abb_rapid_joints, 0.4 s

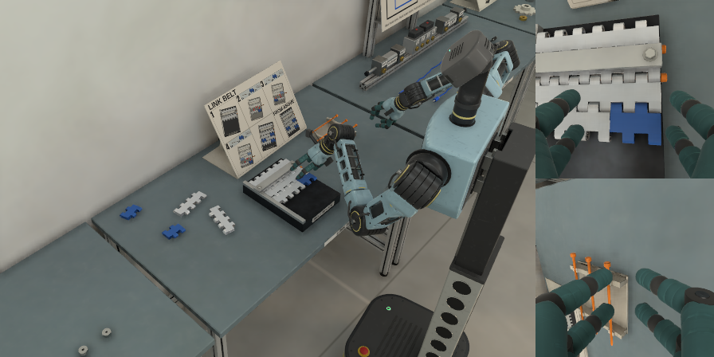R joints 40 99 -73 129 -148 41 73, 425 -406 101, 59 -10 -80, -79 13 -60, 20, tips 19 -18 131, 19 18 131, -19 18 131, -19 -18 131. L joints 23 -6 -40 96 -14 -96 115, 517 8 100, 52 8 -85, -17 -97 -20, 78, tips 19 47 131, 19 -47 131, -19 -47 131, -19 48 131. Torso joints 788. Base. Camera -154 1258 1327, 41 -62 -67, -83 -55 0
T_ROB_R: MoveAbsJ [39.9,99.2,-72.9,129.3,-147.5,40.7,72.5], vmax, fine, tool0;
T_ROB_R: g_MoveTo 19.6;
T_ROB_R: Set_thumb [18.6,-18.3,131.2];
T_ROB_R: Set_index [18.6,17.5,131.3];
T_ROB_R: Set_middle [-18.6,17.5,131.3];
T_ROB_R: Set_ring [-18.6,-18.2,131.1];
T_ROB_L: MoveAbsJ [22.9,-6.4,-40.3,95.6,-14.2,-95.7,114.7], vmax, fine, tool0;
T_ROB_L: g_MoveTo 78.3;
T_ROB_L: Set_thumb [18.6,47.4,131.1];
T_ROB_L: Set_index [18.6,-47.1,131.2];
T_ROB_L: Set_middle [-18.6,-47.4,131.1];
T_ROB_L: Set_ring [-18.6,48.1,130.8];
Set_torso [787.9];
Set_base [0.0,0.0,0.0];

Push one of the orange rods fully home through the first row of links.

T_ROB_R: MoveAbsJ [44.2,77.1,-66.9,118.4,-137.2,58.5,62.7], vmax, fine, tool0;
T_ROB_R: g_MoveTo 20.0;
T_ROB_R: Set_thumb [18.6,-17.5,131.3];
T_ROB_R: Set_index [18.6,17.6,131.5];
T_ROB_R: Set_middle [-18.6,17.6,131.5];
T_ROB_R: Set_ring [-18.6,-18.3,131.5];
T_ROB_L: MoveAbsJ [26.1,-0.9,-31.6,96.8,-9.0,-92.7,112.1], vmax, fine, tool0;
T_ROB_L: g_MoveTo 78.4;
T_ROB_L: Set_thumb [18.6,47.5,131.1];
T_ROB_L: Set_index [18.6,-46.8,131.3];
T_ROB_L: Set_middle [-18.6,-47.7,131.1];
T_ROB_L: Set_ring [-18.6,46.9,131.0];
Set_base [0.2,0.1,0.0];
